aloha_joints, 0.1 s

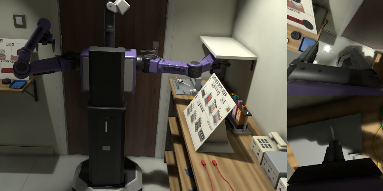R joints 88 114 95 83 -66 -110 -85, 241 -760 61, -6 -20 -98, -100 1 5, 4. L joints 106 123 126 138 -20 -138 -101, 257 449 252, 41 14 -90, 19 -98 -7, 94. Torso joints 626. Base. Camera -1715 -136 828, 91 -5 -41, -3 -100 5
[1.859, 2.151, 2.196, 2.409, -0.352, -2.413, -1.770, 1.00, 1.543, 1.984, 1.650, 1.448, -1.147, -1.915, -1.485, 0.05, 0.626, 0.000, 0.000, 0.000]

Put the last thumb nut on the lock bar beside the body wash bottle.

[1.859, 2.152, 2.197, 2.409, -0.351, -2.414, -1.770, 1.00, 1.492, 1.904, 1.673, 1.322, -1.152, -2.099, -1.654, 0.00, 0.626, 0.000, 0.000, 0.000]
